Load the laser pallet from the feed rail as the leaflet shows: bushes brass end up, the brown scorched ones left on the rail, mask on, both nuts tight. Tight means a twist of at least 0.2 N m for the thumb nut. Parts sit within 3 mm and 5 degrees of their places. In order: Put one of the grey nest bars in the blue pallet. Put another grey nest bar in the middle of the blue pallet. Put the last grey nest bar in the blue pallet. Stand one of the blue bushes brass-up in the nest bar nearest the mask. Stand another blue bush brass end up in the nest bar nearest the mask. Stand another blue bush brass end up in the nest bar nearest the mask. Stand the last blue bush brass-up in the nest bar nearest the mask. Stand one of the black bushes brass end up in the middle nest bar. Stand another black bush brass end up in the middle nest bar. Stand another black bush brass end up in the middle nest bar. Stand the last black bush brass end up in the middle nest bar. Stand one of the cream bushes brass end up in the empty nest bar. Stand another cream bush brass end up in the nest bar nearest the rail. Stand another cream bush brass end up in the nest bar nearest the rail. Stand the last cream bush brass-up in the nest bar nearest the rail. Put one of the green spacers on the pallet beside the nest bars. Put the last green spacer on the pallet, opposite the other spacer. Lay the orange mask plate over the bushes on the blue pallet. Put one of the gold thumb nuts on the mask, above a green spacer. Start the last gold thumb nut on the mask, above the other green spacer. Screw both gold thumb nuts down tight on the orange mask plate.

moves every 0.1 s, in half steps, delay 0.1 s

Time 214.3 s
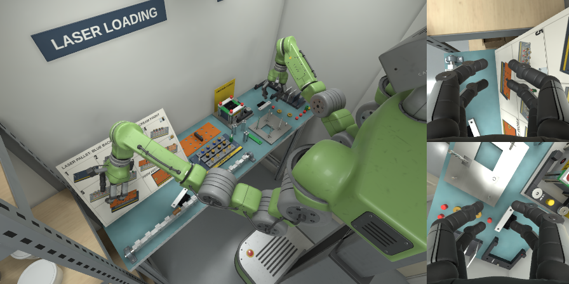C552 R582692473495600492403497523041t519471647i518529646m482528646r482471646e614648409 L415681333460587471442500581030t518523646i518477646m482477646r482523647e507656324

R583524513514436498500
R584524511513436500500
R588522509510438500500
R594522509508438499500
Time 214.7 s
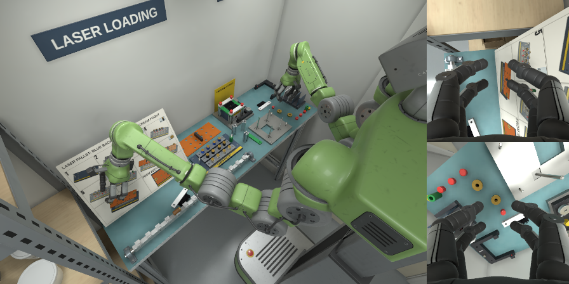C552 R600697477497600501404498474041t519471647i518529646m482528646r482471646e622652404 L415681333459587471442500582030t518523646i518477646m482477646r482523647e507656324

R602522508502442497500
R607522508495452494500
R604520509487468488500
R595520507480486480500
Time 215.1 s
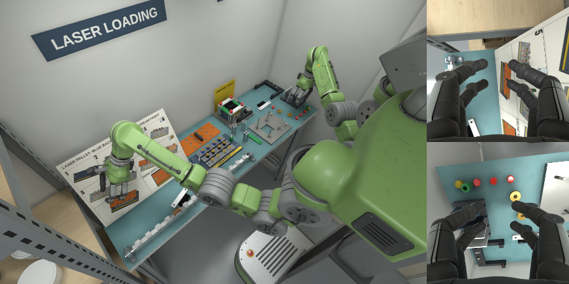C552 R622702479498600501423499436041t519471647i518529646m482528646r482471646e630655403 L415681333459587471442500582030t518523646i518477646m482477646r482523647e507656324

R574526506479498479500
R548532504483504482500
R526530502491506488500
R511526498496504495500
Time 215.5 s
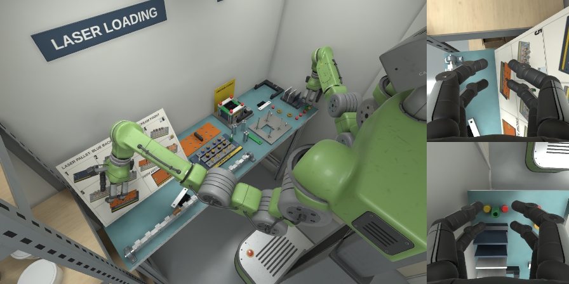C552 R638708480511598486427499432041t519471647i518529646m482528646r482471646e632652411 L415681333459587471442500582030t518523646i518477646m482477646r482523647e507656324

R502514497
hold
R500498497501500498500
R501498498
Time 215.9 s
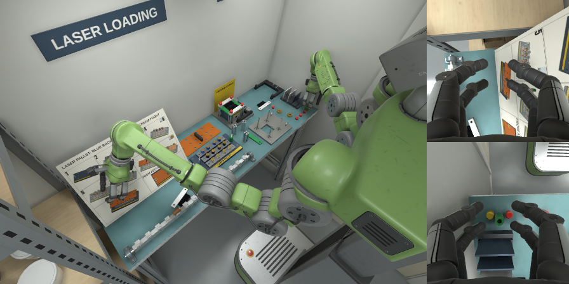C552 R640712480513598484425499433041t519471647i518529646m482528646r482471646e632654413 L415681333459587471442500582030t518523646i518477646m482477646r482523647e507656324

hold
hold
R500510497t500505500i500495500m500495500r500505500
R498522496
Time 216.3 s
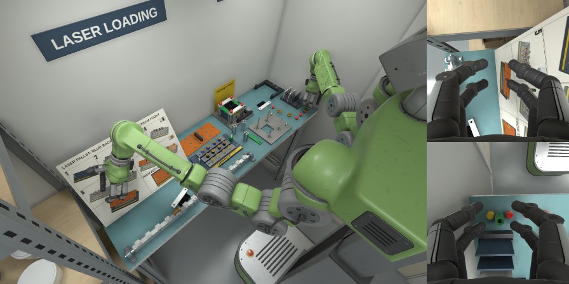C552 R640712480514598485425500433041t519471647i518528646m482528646r482471646e632654412 L415681333459587471442500582030t518523646i518477646m482477646r482523647e507656324

R498522496t500505500m500495500
R500516497t500505500i500495500m500495500r500505500
R501510498t500505500i500495500m500495500r500504500
Rt500505500m500495500r500504500
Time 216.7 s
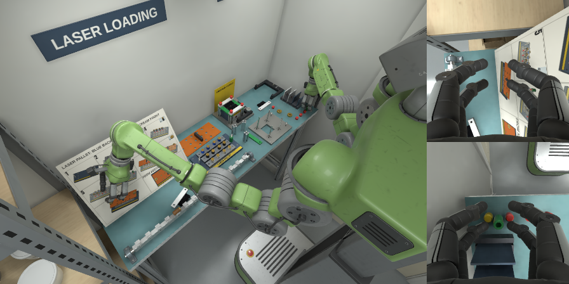C552 R639716480514598484425500433028t519479647i518522646m482522646r482477646e632657412 L415681333459587471442500582030t518523646i518477646m482477646r482523647e507656324

Rt500505500i500495500m500495500r500504500
R501500496t500505500i500495500m500495500r500504500
Rt500505500m500495500r500504500e499514504
Rt500505500i500495500m500495500r500504500
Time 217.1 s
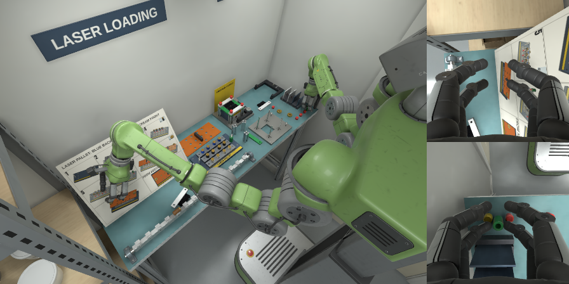C552 R639717479514598484425500433016t519485647i518517646m482516647r482482646e632657412 L415681333459587471442500582030t518523646i518477646m482477646r482523647e507656324

Rt500505500i500495500m500495500r500504500
Rt500505500i500495500m500499500r500499500
Rt500505500i500495500m500500499r500499500
Rt500505500i500495500m500500499
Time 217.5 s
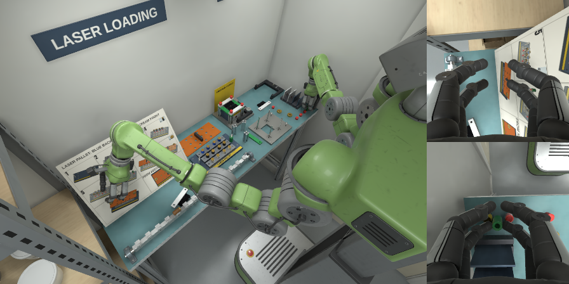C552 R639717479514598484425500433004t519491647i518511647m482514647r482483647e632658412 L415681333459587471442500582030t518523646i518477646m482477646r482523647e507656324

Rt500504500i500495500
Ri500495500r500501500
Rt500502499i500497499m500496499r500505499
R501498498t500503498i500495497m500495498r500506498
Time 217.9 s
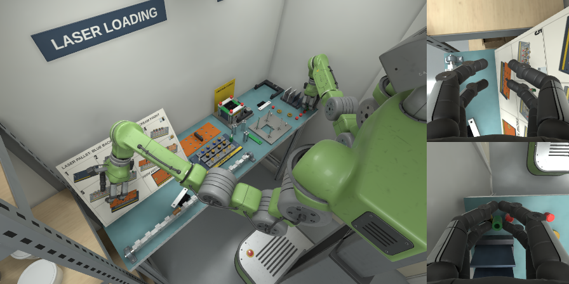C552 R639717479514598484425500433000t519494647i518508647m482514646r482482647e632658412 L415681333459587471442500582030t518523646i518477646m482477646r482523647e507656324

R501490498
R501482498t500504498i500495497m500494498r500506498
R495470496503496500500i500495498
R484458491506488499500
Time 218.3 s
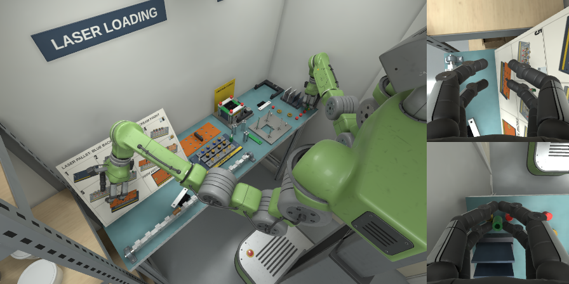C552 R639714479514598485426500433000t519495646i518507646m482513646r482484646e632657412 L415681333459587471442500582030t518523646i518477646m482477646r482523647e507656324

R466452482512476501500
R448450473519466502500
R432452464524458505500
R418458455525452507500t500503499
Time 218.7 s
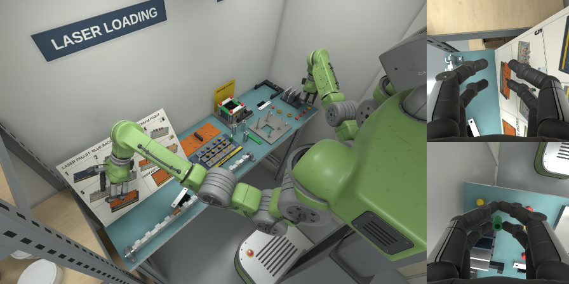C552 R630704476515599500441509420000t519495646i518508646m482513646r482484646e630656403 L415681333459587471442500582030t518523646i518477646m482477646r482523647e507656324

R412464451523450510500
R408468450520452513500
R404472447518454513500i500496498
R401476445513456512500
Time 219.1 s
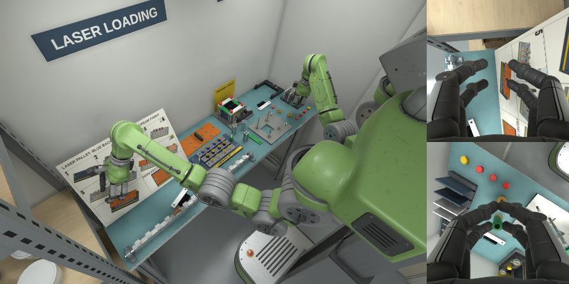C552 R610696466503598522473522406000t519495646i518508646m482513646r482484646e627667387 L415681333459587471442500582030t518523646i518477646m482477646r482523647e507656324

R400476444510458513500
R398476442506460512500
R396480441502464511500
R396482441500466510500
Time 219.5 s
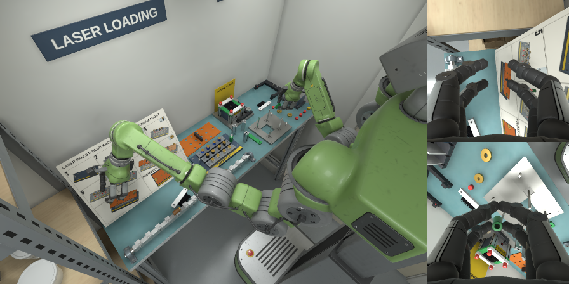C552 R587690454488595528500528404000t519495646i518508646m482513646r482484646e626670379 L415681333459587471442500582030t518523646i518477646m482477646r482523647e507656324

R396484438500466507500
R394484437499468504500
R394488437498470503500
R393490436496472502500
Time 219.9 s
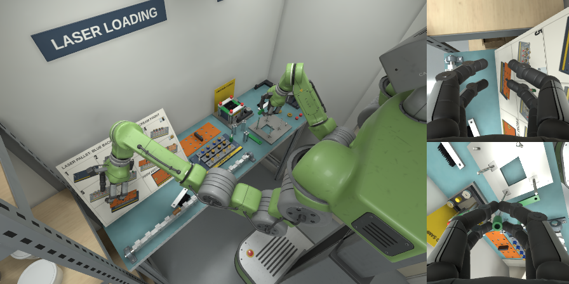C552 R563687440479595524522529407000t519495646i518508646m482513646r482484646e622669378 L415681333459587471442500582030t518523646i518477646m482477646r482523647e507656324

R394494434495474496500t500502498
R395496433495474494500
R394500432494476491500t500502499
R394504432497478488500
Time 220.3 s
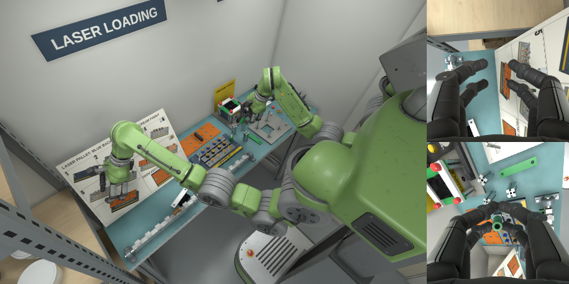C552 R540686426479596517542524412000t519495646i518507646m482513646r482484646e611665380 L415681333459587471442500582030t518523646i518477646m482477646r482523647e507656324

R395508430498480483500
R395512427497482480500
R395516427499484479500
R399520428499486479500
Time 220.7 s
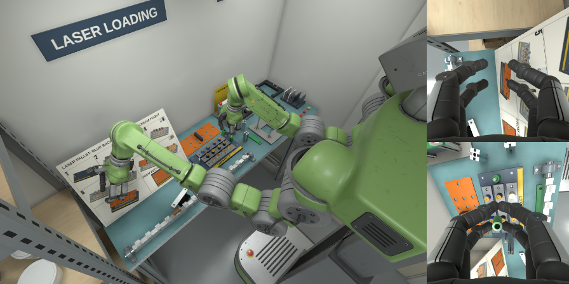C552 R517688411492599513557515419000t519495646i518507646m482513646r482484646e592658380 L415681333459587471442500582030t518523646i518477646m482477646r482523647e507656324

R408522433499488479500
R418524440500490480500
R433526449502492484500
R450526460502494487500
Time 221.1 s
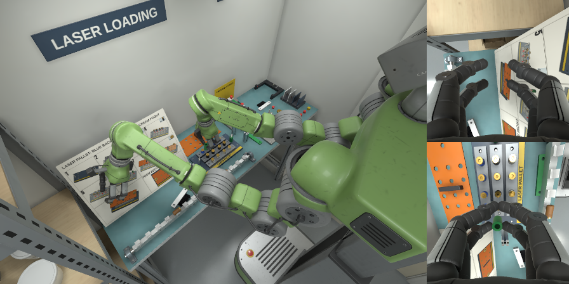C552 R497694397510599513565503424000t519495646i518507646m482513646r482484646e569647377 L415681333459587471442500582030t518523646i518477646m482477646r482523647e507656324

R469524474500498493500
R485518486501500498500
R496510495i500497499
hold
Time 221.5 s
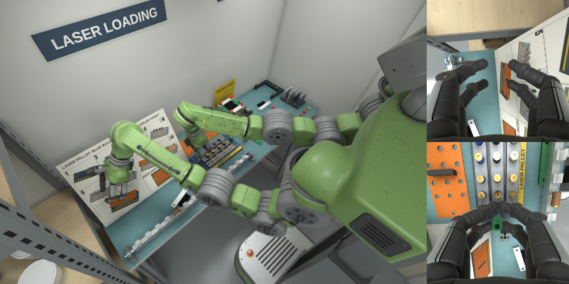C552 R491699392516598514567500425000t519495646i518507646m482513646r482484646e558643374 L415681333459587471442500582030t518523646i518477646m482477646r482523647e507656324

hold
hold
R504502498501500498500
R505506496502500497500
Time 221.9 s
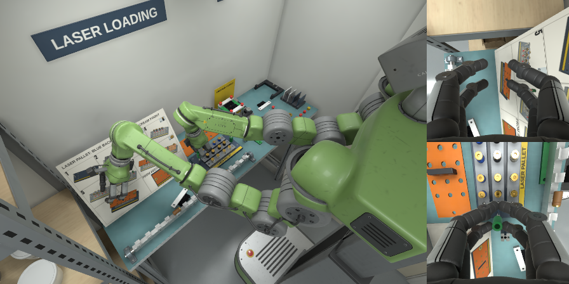C552 R491699392515598514567500425000t519495646i518508646m482513646r482484646e558644374 L415681333459587471442500582030t518523646i518477646m482477646r482523647e507656324

R505508496
R504510498
R504512498
R506516499
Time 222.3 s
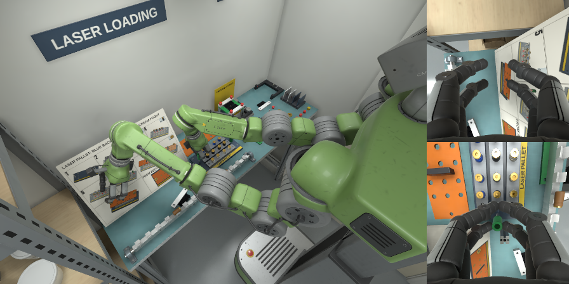C552 R491702391517597515567500425000t519495646i518508646m482513646r482484646e558644374 L415681333459587471442500582030t518523646i518477646m482477646r482523647e507656324

R506524499
R503530500
R503532500
R506530499
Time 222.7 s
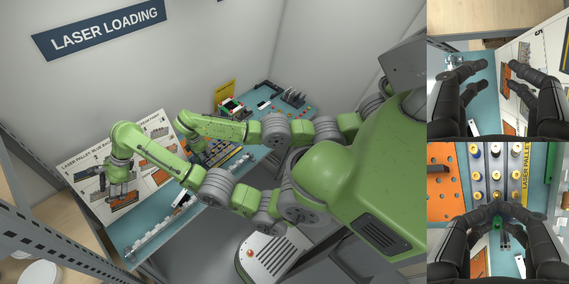C552 R491708391517597515567500425000t519495646i518508646m482513646r482484646e558648374 L415681333459587471442500582030t518523646i518477646m482477646r482523647e507656324

R506524499
R504518501
R503512500
R503506500
